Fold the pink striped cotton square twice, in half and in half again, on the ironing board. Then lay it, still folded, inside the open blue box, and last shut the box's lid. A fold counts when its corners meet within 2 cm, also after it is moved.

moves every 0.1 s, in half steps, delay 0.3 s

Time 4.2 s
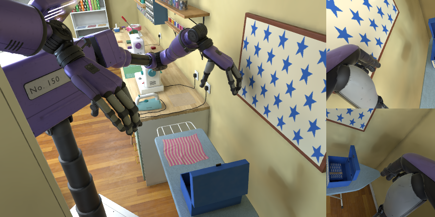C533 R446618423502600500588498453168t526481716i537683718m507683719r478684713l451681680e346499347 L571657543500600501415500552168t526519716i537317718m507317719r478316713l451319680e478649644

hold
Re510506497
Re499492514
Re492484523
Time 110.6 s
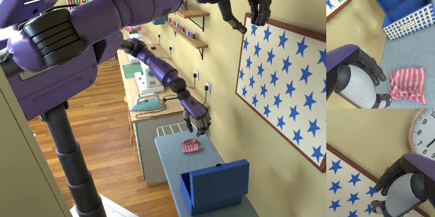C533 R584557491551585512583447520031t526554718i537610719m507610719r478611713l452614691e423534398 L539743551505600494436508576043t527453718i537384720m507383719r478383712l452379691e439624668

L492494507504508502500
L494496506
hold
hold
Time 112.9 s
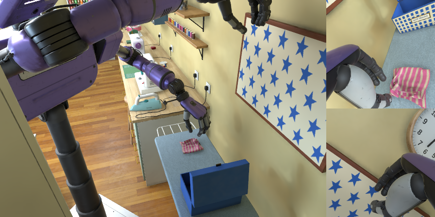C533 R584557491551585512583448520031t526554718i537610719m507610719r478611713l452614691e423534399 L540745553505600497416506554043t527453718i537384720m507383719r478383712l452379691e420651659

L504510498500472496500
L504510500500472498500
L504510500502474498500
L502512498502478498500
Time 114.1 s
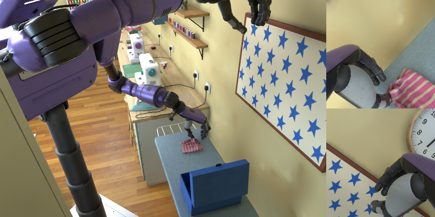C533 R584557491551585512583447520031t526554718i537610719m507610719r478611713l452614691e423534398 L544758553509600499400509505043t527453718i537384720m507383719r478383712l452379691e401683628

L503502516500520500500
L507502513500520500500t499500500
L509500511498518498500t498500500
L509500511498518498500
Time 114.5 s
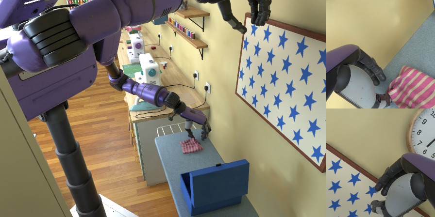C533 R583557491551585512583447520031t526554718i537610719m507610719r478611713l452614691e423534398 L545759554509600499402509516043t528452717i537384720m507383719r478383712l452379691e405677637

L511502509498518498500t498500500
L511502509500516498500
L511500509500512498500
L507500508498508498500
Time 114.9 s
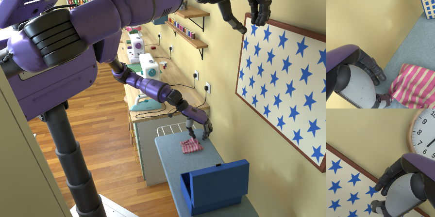C533 R584557490551585512583447520031t526554718i537610719m507610719r478611713l452614691e423534398 L547759556508600498405509530043t527452717i537384720m507383719r478383712l452379691e413667647

L500500504t498500501
hold
hold
L498484500500502500500
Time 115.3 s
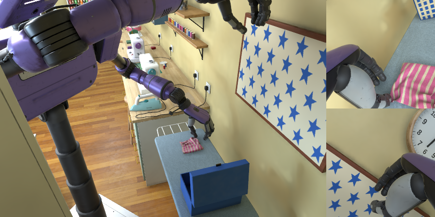C533 R584557491551585512583447520031t526554718i537610719m507610719r478611713l452614691e423534398 L550759557508600497408509538042t526452717i537384720m507383719r478383712l452379691e418662651

L499468492500506500500
L502462472500510498500t501500500
L498472450500516498500t501500499
L501484438500518498500
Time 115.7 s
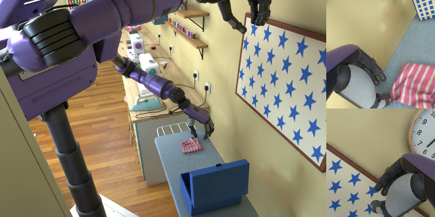C533 R584557491551585512583447520031t526554718i537610719m507610719r478611713l452614691e423534398 L550756556508600496408509539042t525452718i537384720m507383719r478383712l452379691e419660652

L503492436498518498500
L504498442498516500500
L502502450496514498500
L499512464496512498500
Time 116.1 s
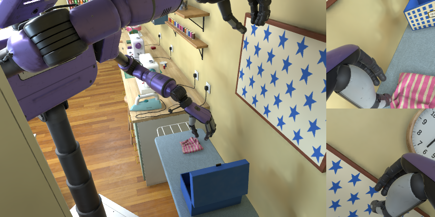C533 R584557491551585512583447520031t526554718i537610719m507610719r478611713l452614691e423534398 L550752543509600496415510551042t526452717i537384720m507383719r478383712l452379691e428659651

L498520478496508498500
L499522488496506498500
L498522494496504498500
L500512494496504498500
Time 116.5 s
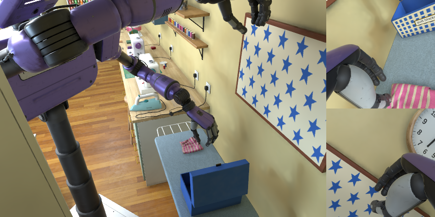C533 R584557491551585512583447520031t526554718i537610719m507610719r478611713l452614691e423534398 L551754535508600496420509559042t526452717i537384720m507383719r478383712l452379691e435660648

L499502490496504498500
L501496486498506498500
L499498486500506500500
L501498486500506500500
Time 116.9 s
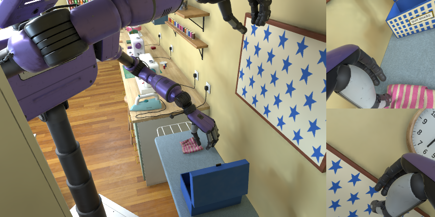C533 R584557491551585512583447520031t526554718i537610719m507610719r478611713l452614691e423534398 L552758532508599494422510562042t526452717i537384720m507383719r478383712l452379691e437660647

L501498486498506500500
L501496488498506498500
L499494488498506500500
L495482492500508500500
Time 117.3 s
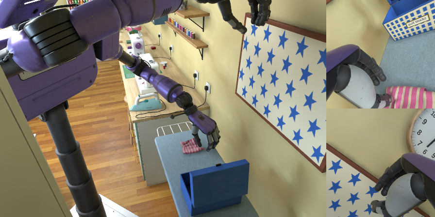C533 R584557491551585512583447520031t526554718i537610719m507610719r478611713l452614691e423534398 L552758528508599493426510566042t526452717i537384720m507383719r478383712l452379691e442658646

L494466494500512500500
L486462499502516502500
L478466502504520504500
L468472502504524504500
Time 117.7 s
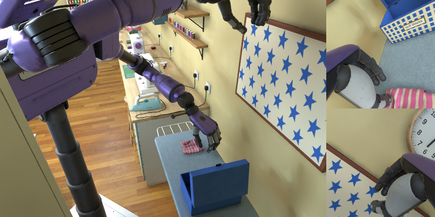C533 R584557491551585512583447520031t526554718i537610719m507610719r478611713l452614691e423534398 L552756526508599493430510570042t526452717i537384720m507383719r478383712l452379691e447654648

L462476505504526504500
L461480509504526504500
L463480509504526506500
L466482507504522506500
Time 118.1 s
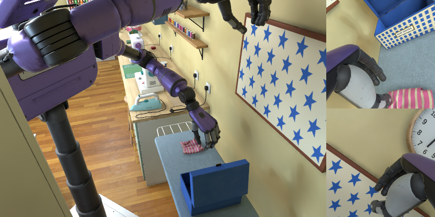C533 R584557491551585512583447520031t526554718i537610719m507610719r478611713l452614691e423534398 L547749525506600496442506581042t526452717i537384720m507383719r478383712l452379691e456640653

L470484506504520504500
L472488506504518504500
L476486506502514504500
L480488506502512504500
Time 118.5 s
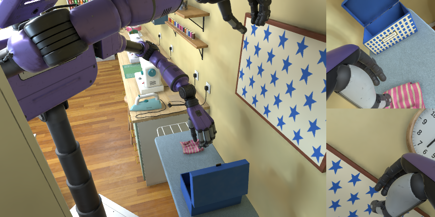C533 R584557491551585512583447520031t526554718i537610719m507610719r478611713l452614691e423534398 L539745526504600500461501592042t526452717i537384720m507383719r478383712l452379691e462629655

L484492505502510504500
L488496503
hold
L498498504500500500500
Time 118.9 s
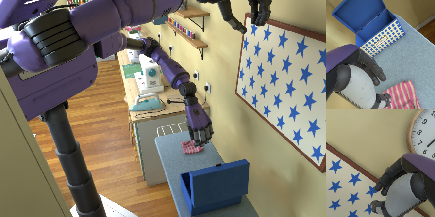C533 R584557491551585512583447520031t526554718i537610719m507610719r478611713l452614691e423534398 L535743527502600502471499596042t526452717i537384720m507383719r478383712l452379691e465625655

hold
hold
hold
hold
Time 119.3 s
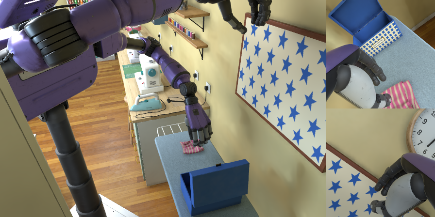C533 R584557491551585512583447520031t526554718i537610719m507610719r478611713l452614691e423534398 L534743527502600502472498596042t526452717i537384720m507383719r478383712l452379691e465624655

L498500504
L498500506
hold
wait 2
L496518496t501503500i500498500m500498500r500498500l500498500
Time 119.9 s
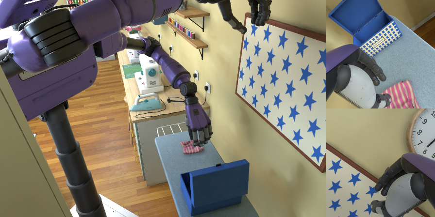C533 R584557491551585512583447520031t526554718i537610719m507610719r478611713l452614691e423534398 L534743527501600502472498596042t526452717i537384720m507383719r478383712l452379691e465624655

L495540488500502500500
L495552486l500498500
L497548490
L496542496500500498500
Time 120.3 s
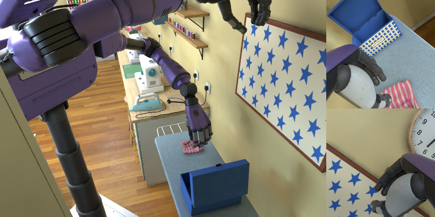C533 R583557491551585512583447520031t526554718i537610719m507610719r478611713l452614691e423534398 L534747526501600503472498596046t526454717i537382720m507382719r478381712l452378691e464629653

L496536498
L496528500
L496520502
L498510504
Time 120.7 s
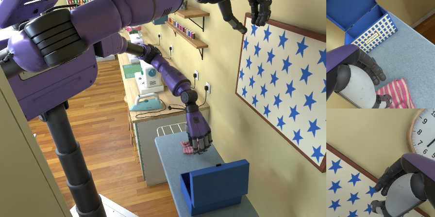C533 R584557491551585512583447520031t526554718i537610719m507610719r478611713l452614691e423534398 L534757524501600503473497596047t527455717i537382720m507381719r478381712l452377691e463638649

hold
Li500498500
Lt500499500i500497500
Lt500496500i500503500m500504500r500504500l500504500
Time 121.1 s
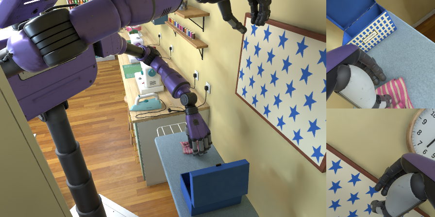C533 R583557491551585512583447520031t526554718i537610719m507610719r478611713l452614691e423534398 L534759524501600502473499596047t527455717i537383719m507381719r478381712l452377691e462639649

L495506510t500496500i500503501m500505500l500505500
L489506517t500495500m500505500r500504500l500505500
L486506523t500496500i500505500m500505500r500504500l500505500
L484508523t500497500i500507499m500505500r500504500l500505500
L484508521t500497500i500507499m500505500r500504500l500505500
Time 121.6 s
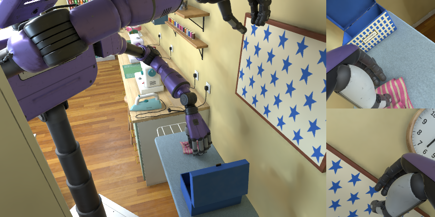C533 R584557490551585512583447520031t526554718i537610719m507610719r478611713l452614691e423534398 L533759525502600501473499596039t527451717i537384720m507387719r478385712l452382691e462638650

L486506521t500497500i500506500m500505500r500504500l500505500
L489506517t500498500i500504500m500505500r500504500l500505500
L493506515t500498501i500505500m500505500r500504500l500505500
L493506515t500497501i500506500m500505500r500504500l500505500
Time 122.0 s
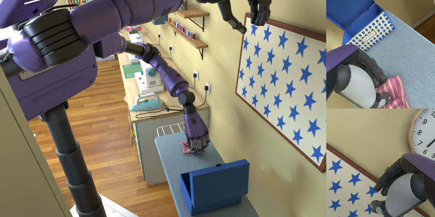C533 R584557491551585512583447520031t526554718i537610719m507610719r478611713l452614691e423534398 L531759528502600501473499596028t526446717i537390720m507393719r478391712l452389691e461635653

L493506515t500497500i500506500m500505500r500505500l500505500
L493506513t500496500i500506500m500505500r500505500l500505500
L493508513t500496500i500507500m500505500r500505500l500505500
L493508515t500496500i500507499m500506500r500505500l500505500
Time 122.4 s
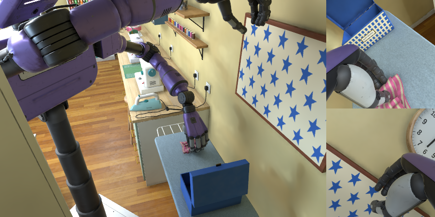C533 R584557491551585512583447520031t526554718i537610719m507610719r478611713l452614691e423534398 L530759529502600501473499596017t527441717i537396720m507400719r478396713l452396691e461633653

L493508517t500495500i500508499m500506500r500505500l500505500
L493508515t500495500i500507499m500506499r500505500l500505500
L495506512i500506500m500506500r500505500l500505500
L495506514t500496500i500506500m500506500r500505500l500505500
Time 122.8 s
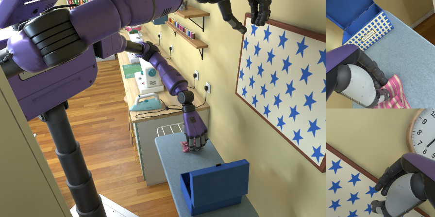C533 R584557490551585512583447520031t526554718i537610719m507610719r478611713l452614691e423534398 L530759530502600501473499596006t527436717i537402720m507406720r478402713l452401691e461632654

L493508515t500495500i500507499r500505500
Lt500494500i500508499r500505500
Lt500493500m500502499
Lt501486495i499510496m501505497
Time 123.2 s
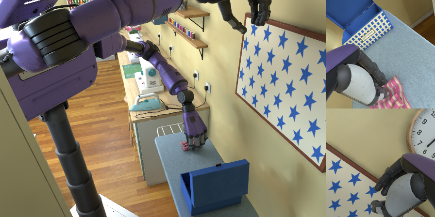C533 R584557490551585512583447520031t526554718i537610719m507610719r478611713l452614691e423534398 L530759531502600502473499596000t526433718i537407721m507411720r478409713l452408691e461631655

L497508508t503473490i498518493m501509495
Lt504462484i497523491m501511494
hold
hold
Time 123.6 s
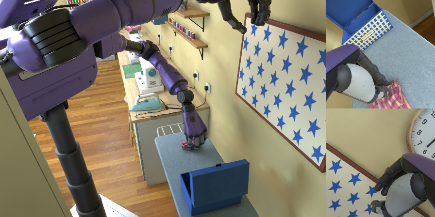C533 R583557490551585512583447520031t526554718i537610719m507610719r478611713l452614691e423534398 L530759532501600502473498596000t526433719i538411720m507412719r478412713l452408691e461631655

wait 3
L497498508
L497486510
L497478508
L496472504
L496470504
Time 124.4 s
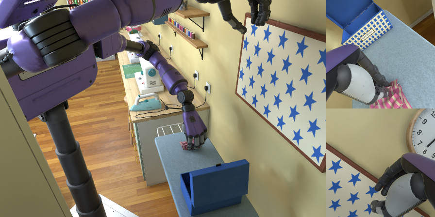C533 R584557491551585512583447520031t526554718i537610719m507610719r478611713l452614691e423534398 L529759532501600503473498596000t525433719i537411720m507413719r478412713l452408691e461630655

L498470504
L496474504
L498478506
hold
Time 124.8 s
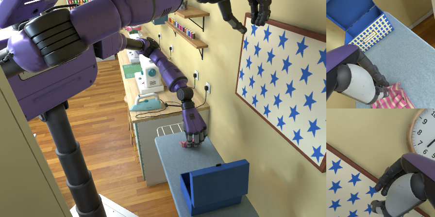C533 R584557491551585512583447520031t526554718i537610719m507610719r478611713l452614691e423534398 L529752533502600502473498596000t525433719i537411720m507413719r478412713l452408691e462624657

hold
L496498502
hold
L498498504
